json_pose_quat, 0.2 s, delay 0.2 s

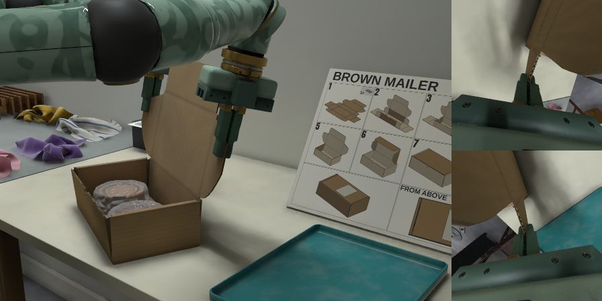R 598 -180 961, -22 6 -97, 96 -16 -23, 3. L 609 178 963, -23 -4 -97, -97 -11 23, 3. Base. Camera 220 -890 1196, 46 84 -28, 88 -47 0
{"right": {"position": [0.598, -0.180, 0.961], "rotation": [0.095, -0.759, -0.640, 0.067], "gripper": 0.003}, "left": {"position": [0.609, 0.178, 0.963], "rotation": [0.091, 0.742, -0.660, -0.073], "gripper": 0.003}, "base": [0.000, 0.000, 0.000]}

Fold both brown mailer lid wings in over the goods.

{"right": {"position": [0.584, -0.175, 0.964], "rotation": [0.079, -0.838, -0.536, 0.070], "gripper": 0.005}, "left": {"position": [0.595, 0.173, 0.967], "rotation": [0.074, 0.823, -0.558, -0.074], "gripper": 0.005}}
